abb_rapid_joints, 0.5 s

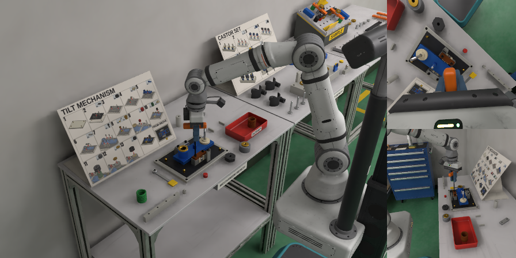R joints -29 14 102 0 63 -12, 485 231 146, 0 0 -100, -65 76 0, 17. Torso joints 404. Camera -320 1263 1081, 51 -64 -57, -78 -62 0
MoveAbsJ [-28.6,14.3,102.5,-0.2,63.0,-11.7], vmax, fine, tool0;
g_MoveTo 17.2;
Set_torso [403.8];

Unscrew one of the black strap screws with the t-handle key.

MoveAbsJ [-28.7,14.3,102.5,0.2,62.9,56.5], vmax, fine, tool0;
g_MoveTo 0.0;
